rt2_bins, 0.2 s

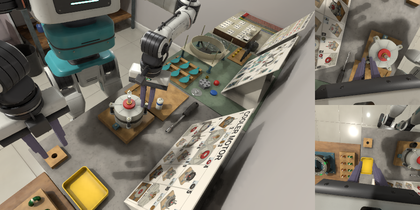R 522 -287 200, 0 0 -100, -13 99 0, 39. L 488 43 123, 0 0 -100, -77 -63 0, 16. Base. Camera 815 -254 654, -43 48 -76, 62 77 13

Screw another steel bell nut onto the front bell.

0 128 128 128 128 128 128 176 129 129 128 128 128 170 223 128 128 128
